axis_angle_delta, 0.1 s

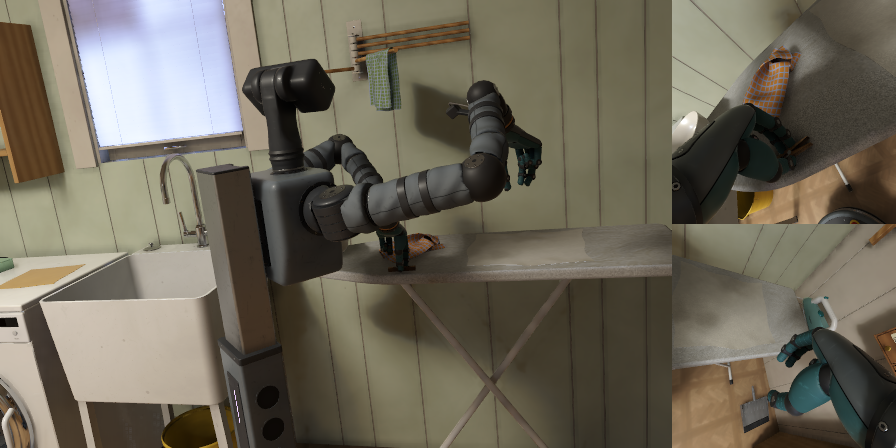R 490 -223 1116, 0 0 -100, 100 9 0, 41, tips 15 19 125, 23 75 125, 6 75 125, -10 40 66, -21 39 60. L 371 75 894, 0 1 -100, -69 -72 0, 9, tips 15 -33 125, 24 -57 125, 6 -57 125, -10 -40 66, -21 -39 59. Camera -455 -1115 1357, 47 86 -22, 86 -50 -12

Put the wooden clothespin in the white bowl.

right position: 0.0 0.0 0.0; rotation: -0.99 -0.10 -0.05 0.1; gripper: 4.2; thumb: 0.0 0.0 0.0; index: 0.0 0.0 0.0; middle: 0.0 0.0 0.0; ring: 0.0 0.0 0.0; little: 0.0 0.0 -0.1
left position: 0.0 0.0 -0.1; rotation: 0.87 -0.43 -0.22 0.1; gripper: 0.0; thumb: 0.2 -1.9 -0.7; index: -0.2 0.7 -0.2; middle: -0.1 0.8 -0.4; ring: 0.0 0.0 -0.3; little: 0.1 0.0 -0.3
